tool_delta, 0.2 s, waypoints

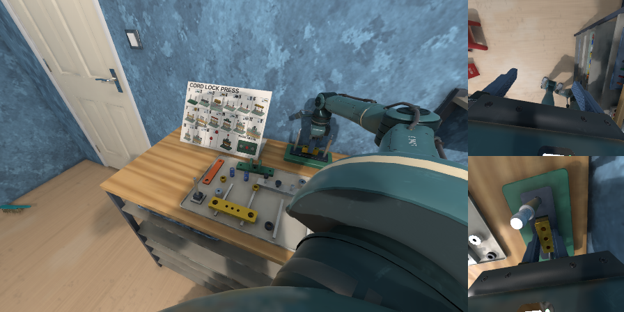R 337 436 612, 0 100 0, 38 0 93, 24. L -448 280 -38, -14 98 11, 62 0 79, 110. Base. Head -42 38. Camera 1317, 0 62 79, 100 0 0

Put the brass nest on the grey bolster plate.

R501500500500500501476 L500500500 B500500500 E500500
